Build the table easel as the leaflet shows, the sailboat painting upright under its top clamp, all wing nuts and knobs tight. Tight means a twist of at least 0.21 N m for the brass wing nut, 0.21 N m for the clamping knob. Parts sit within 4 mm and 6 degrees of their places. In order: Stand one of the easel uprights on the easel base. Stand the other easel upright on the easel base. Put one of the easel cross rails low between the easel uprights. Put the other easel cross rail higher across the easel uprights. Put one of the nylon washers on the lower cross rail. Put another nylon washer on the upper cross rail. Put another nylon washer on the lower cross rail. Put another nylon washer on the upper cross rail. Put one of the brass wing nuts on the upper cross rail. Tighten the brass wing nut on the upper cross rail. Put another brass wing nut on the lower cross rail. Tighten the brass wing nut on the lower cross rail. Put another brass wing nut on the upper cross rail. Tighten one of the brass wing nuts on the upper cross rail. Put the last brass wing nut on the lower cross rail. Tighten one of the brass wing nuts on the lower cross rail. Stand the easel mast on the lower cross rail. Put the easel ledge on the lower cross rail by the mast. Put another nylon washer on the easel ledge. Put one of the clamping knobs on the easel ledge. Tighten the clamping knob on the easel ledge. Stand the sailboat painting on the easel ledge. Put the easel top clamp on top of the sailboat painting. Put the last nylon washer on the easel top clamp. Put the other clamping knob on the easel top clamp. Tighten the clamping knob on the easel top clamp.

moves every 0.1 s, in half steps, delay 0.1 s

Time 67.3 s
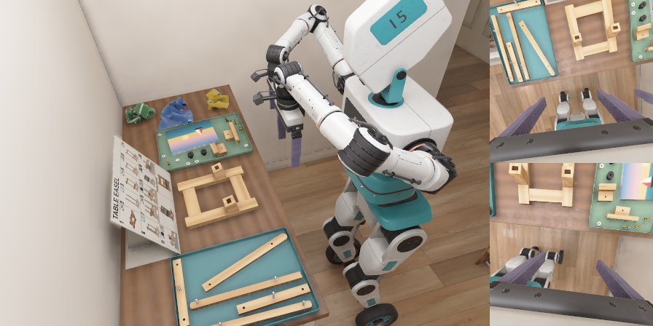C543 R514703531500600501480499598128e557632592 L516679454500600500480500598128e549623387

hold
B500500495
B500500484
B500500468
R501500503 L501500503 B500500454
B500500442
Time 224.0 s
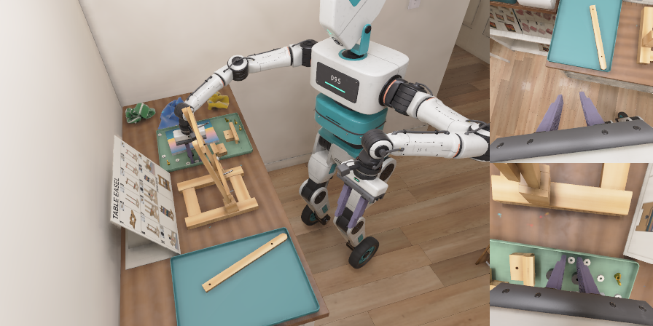C543 R422756533499600499403499475026e477672581 L553708406478596486445500584042e641656423

hold
hold
hold
R500500500500500500496
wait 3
R500500500500500500496
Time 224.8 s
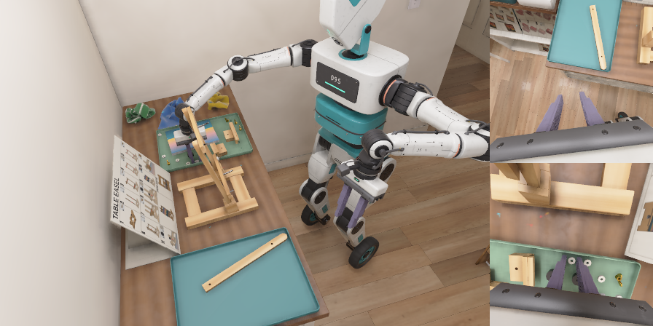C543 R422757533499600499403499475022e477672582 L553708406478596486445500584042e641656423

hold
R500500500500500500496
hold
hold
hold
R500500500500500500496
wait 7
R501492498e499488497
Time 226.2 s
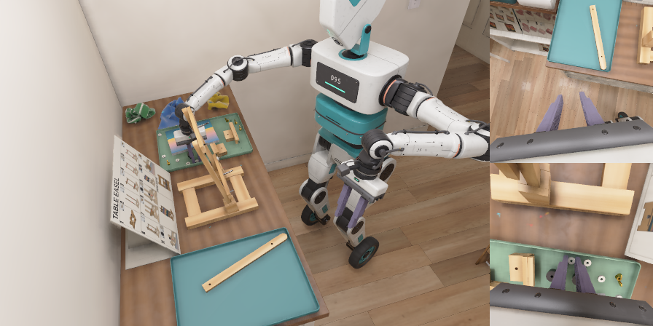C543 R422757533499600499403499475017e477672582 L553708406478596486445500584042e641656423

R501480498
R500466500
R501458503499502502500
R505452503498508504500
R511450501497516505500
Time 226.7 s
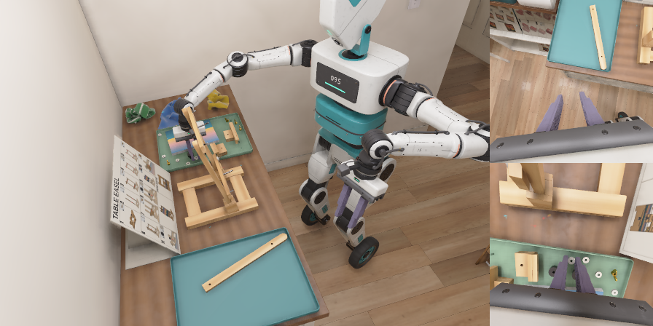C543 R422750533499600499403498476017e476668583 L553708406478596486445500584042e641656423

R514450503495524506500
R517450502494530508500
R521452502493532510500e504456549
R523452503493532510500
R523450503491534509500
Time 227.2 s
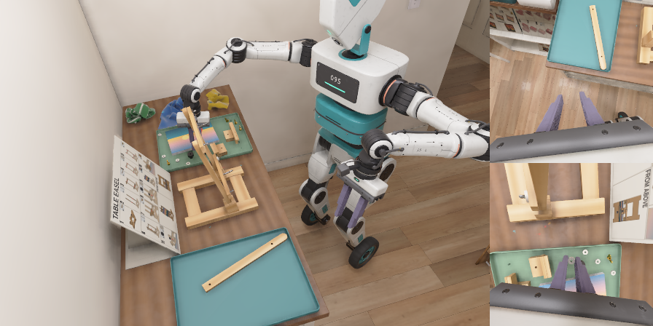C543 R427737533490599495401490499017e476657596 L553708406478596486445500584042e641656423

R521450502491534509500
R523448503492534512500
R524450505492534512500
R521452502490532511500e515470528
R519454494487528512500
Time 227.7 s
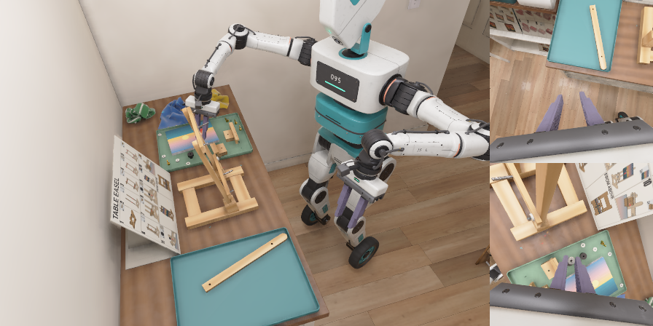C543 R433723534477597492407480531017e479649607 L553708406478596486445500584042e641656423

R519452489484526514500
R519450485480524517500
R521450486480524517500
R522452484480522517500
R522454484478522518500
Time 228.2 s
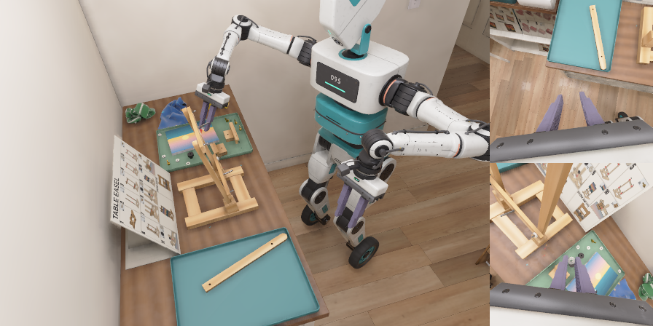C543 R438709532461591484421475556017e483643615 L553708406478596486445500584042e641656423

R522454482478522518500e512480513
R522452482479522519500
R520450483479522519500
R519450485478522518500
R519452485478524516500
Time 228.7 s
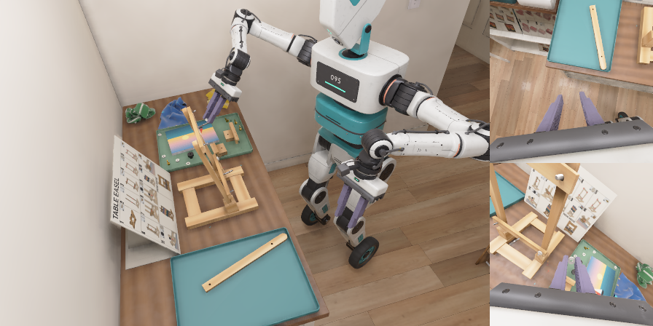C543 R444696527442578477439477576017e485638618 L553708406478596486445500584042e641656423

R518450482479524519500
R516450481479522519500e507470472
R516450477478518520500
R516450472479516523500
R512452463480512526500
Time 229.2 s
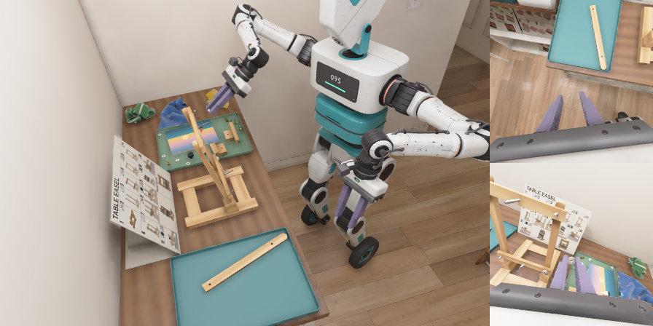C543 R449683522425561476460486590017e487632612 L553708406478596485445500584042e641656423

R506452452480508526500
R504454448479506528500
R500456451480506530500e507482438
R498462456484504528500
R494468463486502522500
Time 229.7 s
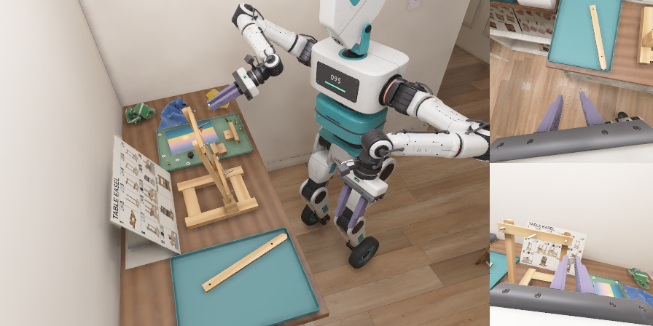C543 R451670510410535474470495595017e488627597 L553708406478596485445500584042e641656423

R486482475491502513500
R479494485495502506500
R476502490498500504500
R475506492
R474508494
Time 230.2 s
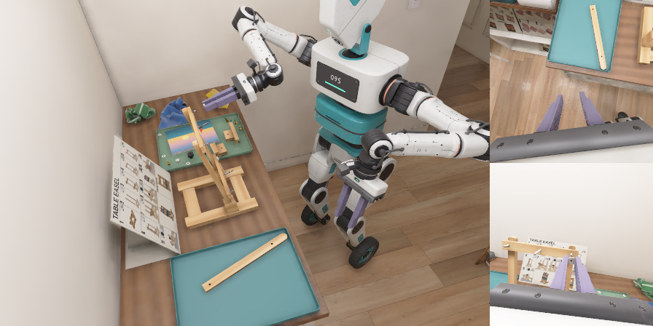C543 R447665503406522473473499596017e488627590 L553708406478596485445500584042e641656423

R478508495e500502500
R484504496
R490500497
R494502499
hold
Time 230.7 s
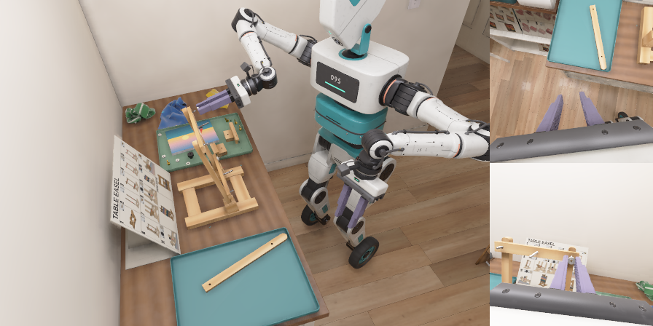C543 R442667502406522473472499596017e488628590 L553708406478596486445500584042e641656423

hold
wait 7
R499500497
R497500496
R497500496
R496500498
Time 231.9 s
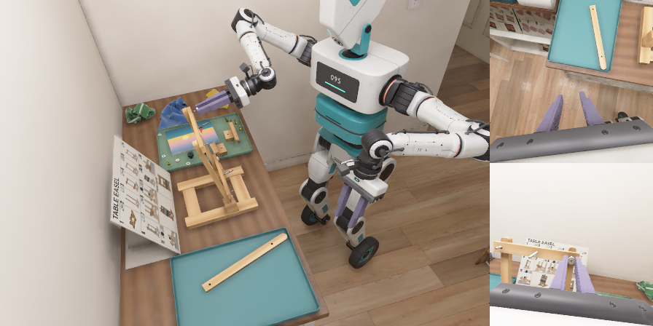C543 R441667501406522473472499596017e487629589 L553708406478596486445500584042e641656423

R494500499
R494500499
R494500499
R496500500
R496502500
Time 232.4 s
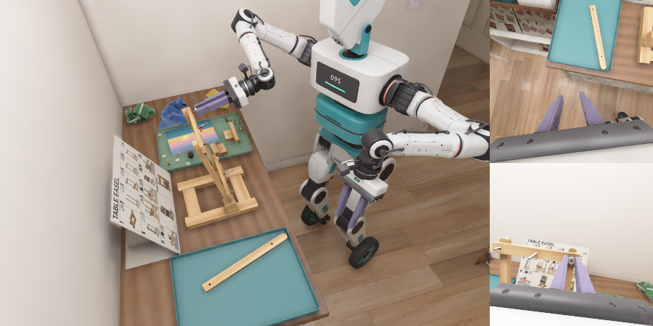C543 R440667501406522473472499596017e487629589 L553708406478596485445500584042e641656423

hold
R500500500
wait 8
R498500499
R494502499
R492504498
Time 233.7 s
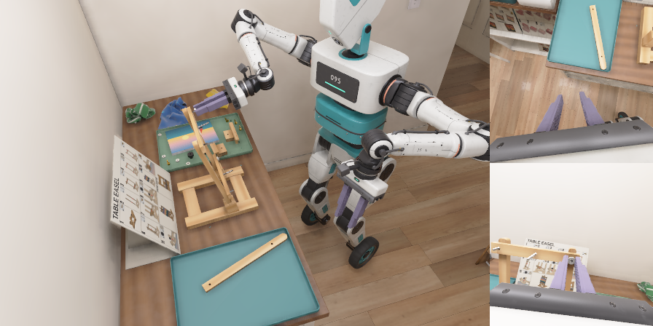C543 R440667501406522473472499596017e487629589 L553708406478596486445500584042e641656423

R492504498
R494502499
R495502497
R495502497
hold
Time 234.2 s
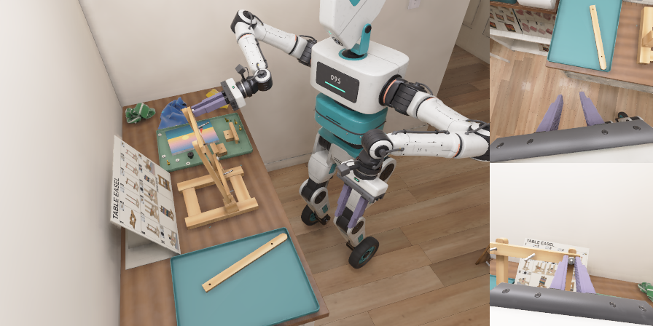C543 R438668500406522473472499596017e487630589 L553708406478596485445500584042e641656423

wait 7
R500500500500500500515
R500500500500500500509
hold
hold
hold
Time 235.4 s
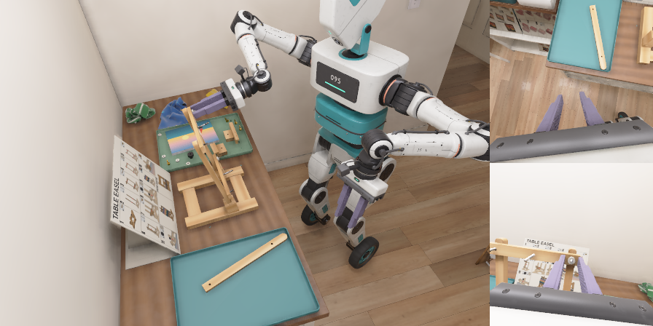C543 R437668500406522473472499596032e486630589 L553708406478596486445500584042e641656423

hold
hold
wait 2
R506498501
R514498503
R524494505
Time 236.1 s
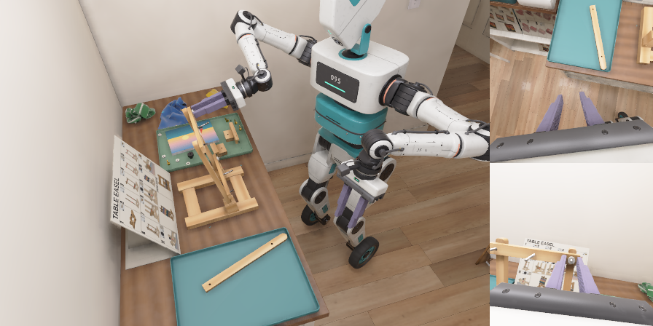C543 R438668500406522473472499596026e487630589 L553708406478596486445500584042e641656423

R531494509501500498500
R534500517503500495500e508486511
R529508526505500491500
R520520539510498485500
R511534548514496476500
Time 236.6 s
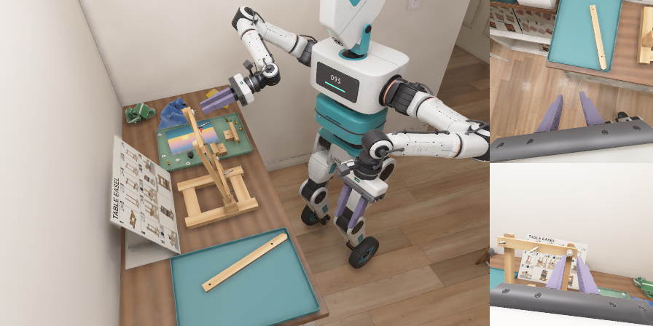C543 R446668505408527473472498596026e488628592 L553708406478596486445500584042e641656423

R509540554516496472500
R510542556517496471500e502506562
R508544560518496469500
R507546562518494469500
R500550558519492471500
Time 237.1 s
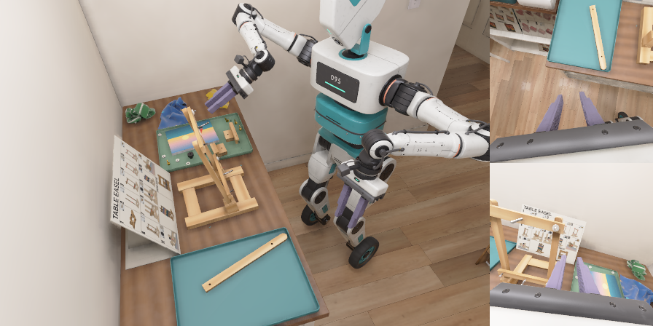C543 R449679521420555476466491594026e487630608 L553708406478596486445500584042e641656423

R493552553521488472500
R490554546522484475500
R486552545521482477500e504526545
R484554546520480479500
R482554545520480479500
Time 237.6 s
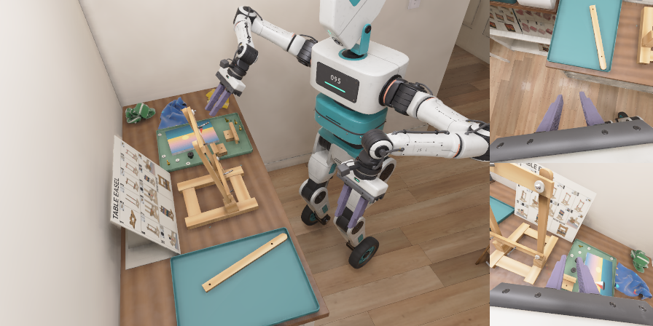C543 R446694534438576479450483585026e488638623 L553708406478596486445500584042e641656423

R478556543520480479500
R477556542520480479500
R478554543520478479500
R480552544522478480500
R480552544522478480500e495508497
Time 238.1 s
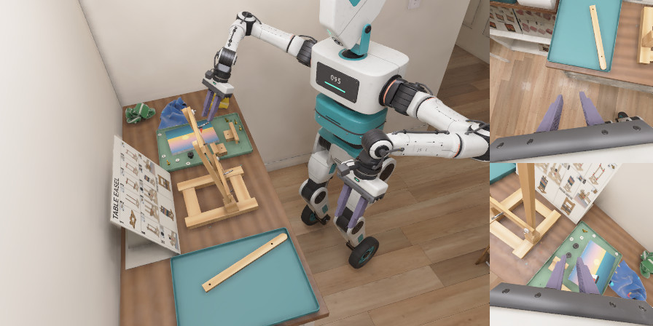C543 R440709546459590484430480569026e487646629 L553708406478596486445500584042e641656423

R480554544519478480500
R482550540516476481500
R484548537515474483500
R485544535513470487500
R486544536510468489500
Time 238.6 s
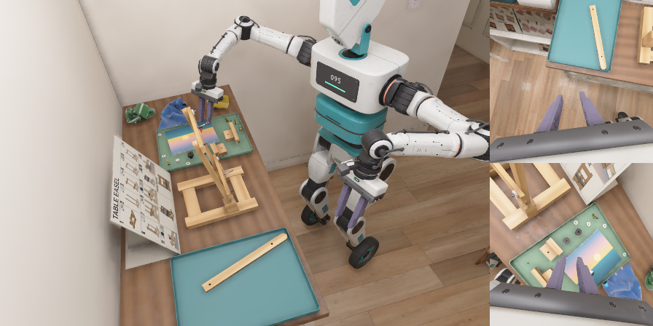C543 R435722557478597493414484548026e485649628 L553708406478596485445500584042e641656423

R486544537508468488500
R484544537508468488500
R485542535508466488500
R486542533508466488500e491510487
R489542530507470490500
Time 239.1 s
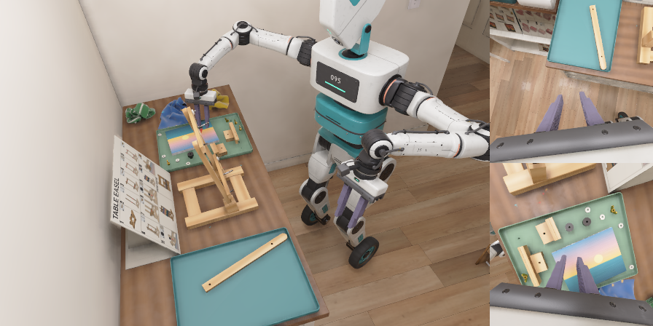C543 R431734567492600496402492518026e483655627 L553708406478596486445500584042e641656423

R491540527507472490500
R494530521506478492500
R495518513504486496500
R499508506
hold
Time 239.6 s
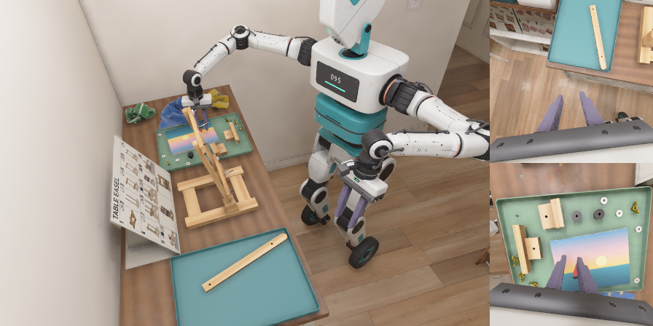C543 R429742573500600500400500497026e481658623 L553708406478596486445500584042e641656423

hold
R499500502
hold
hold
B504500505
B515500519
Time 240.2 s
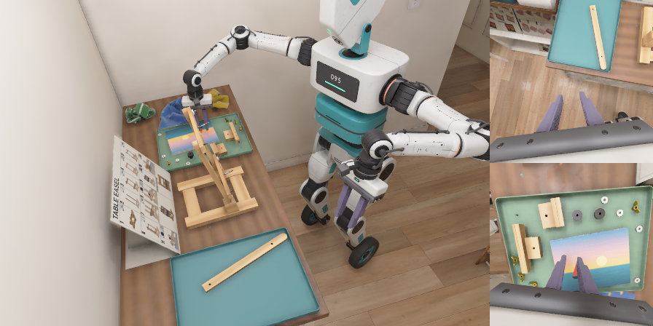C543 R429742573499600500400499497026e481658623 L553708406478596486445500584042e641656423

R500502496 B530501537
R497504492 L498504495 B540502549
B542502551
R500498500500498500500 L503500499 B535501543
L503498504 B521501526
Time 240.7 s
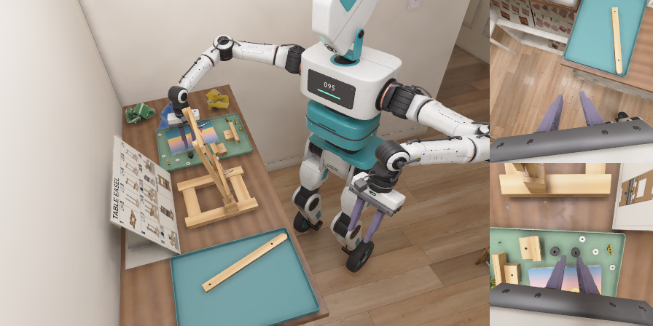C543 R416743539499600500401499484026e461658597 L561709391480597483434500576042e646656420

hold
R502498505 L500496504
hold
hold
hold
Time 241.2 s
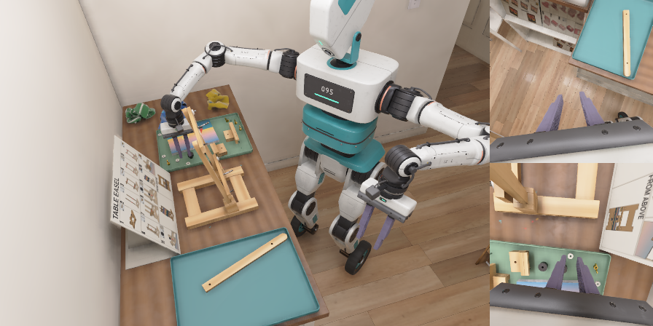C543 R413742529499600500402499479026e455658588 L564708387481596482431500573042e648656419

R500500500
hold
hold
hold
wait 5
R499506502
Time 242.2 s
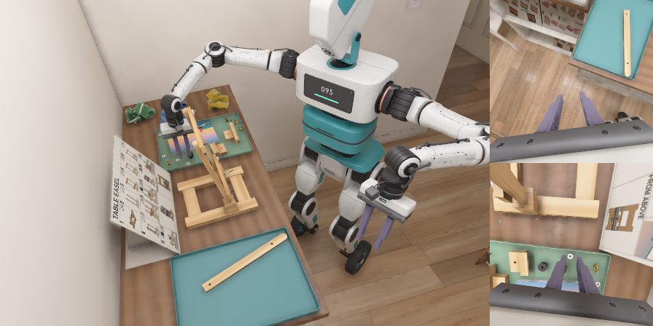C543 R412742528499600500402499479026e455658588 L564708386481596482431500573042e648656419

R500512504
R500518509
R502522510
R502522505
R502522501
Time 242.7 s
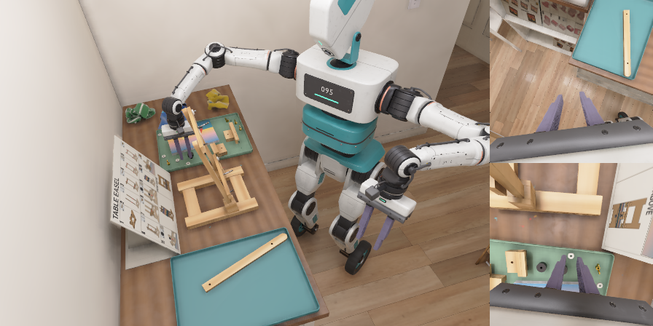C543 R413747530499600500402499479026e455659589 L564708386481596482431500573042e648656419

R500520500
R499520502
R499520502
R500520500
R500518500
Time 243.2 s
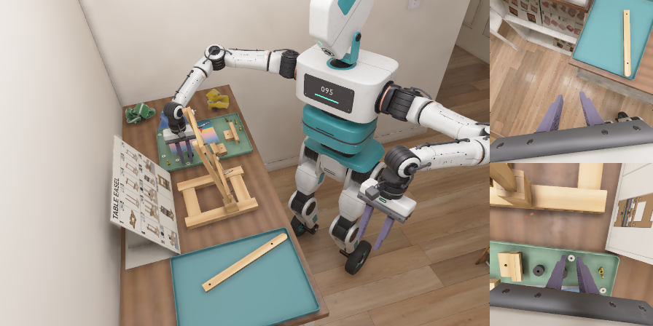C543 R413752530499600500402499479026e455661588 L564708386481596482431500573042e648656419

R500518500
R500516500
R501510498
R500504500
hold
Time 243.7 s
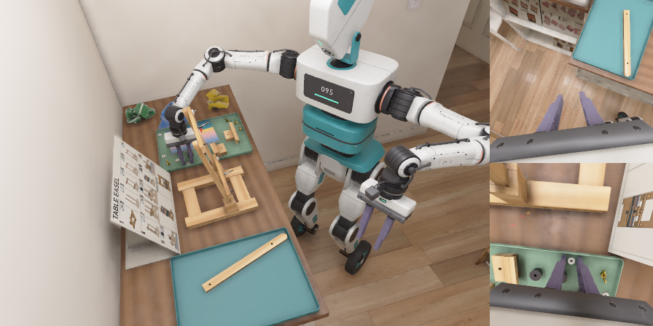C543 R413756530499600500402499479026e454663587 L564708386481596482431500573042e648656419

hold
hold
R500500500500500500496
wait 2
R500500500500500500496
hold
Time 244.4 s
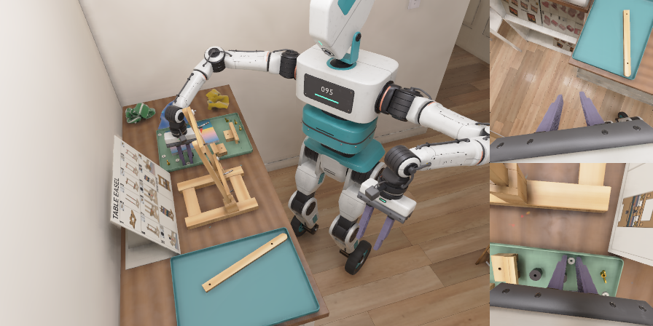C543 R413756530499600500402499479018e454663587 L564708386481596482431500573042e648656419

R500500500500500500496
hold
R500500500500500500496
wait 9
R500492500
R501482503
R501468503
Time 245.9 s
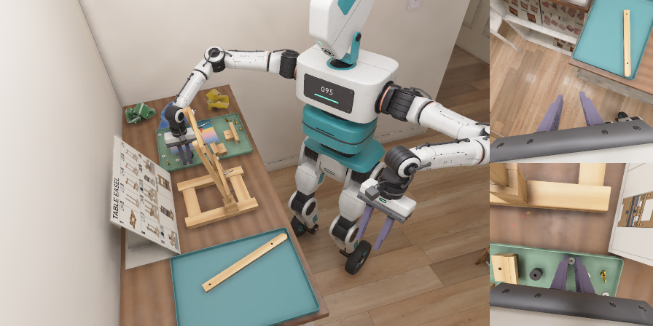C543 R413756530499600500402499479016e454663587 L564708386481596482431500573042e648656419

R504458502500504500500e505480512
R513458505500510500500
R523462507500518500500
R534470508500526500500
R540476509499532502500e511504539
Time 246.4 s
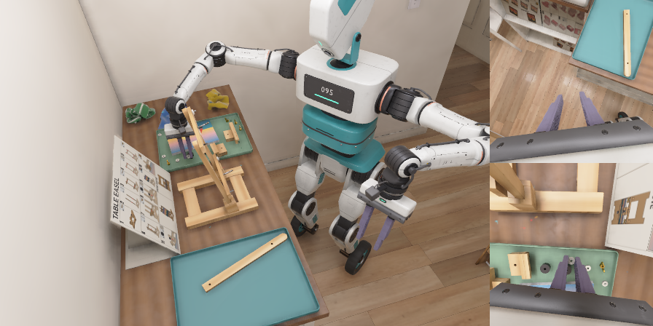C543 R415746532498600499401498486016e456659592 L564708386481596482431500573042e648656419

R546480512499536502500
R546480515500536500500
R547478513498536499500
R546478510498536499500
R546478507500536500500
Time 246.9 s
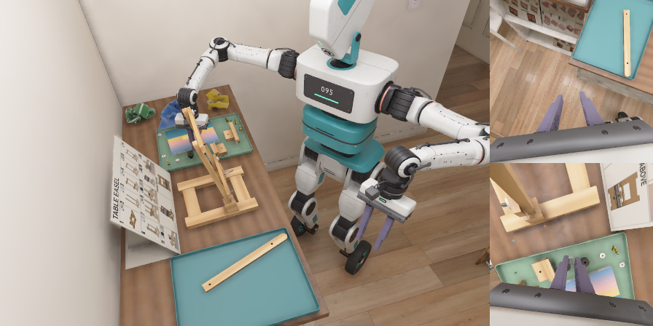C543 R427739535496600499402497519016e459660603 L564708386481596482431500573042e648656419

R543480504499536502500
R547484497496538503500
R549486491496536503500
R548490484496536503500
R547492479495536502500
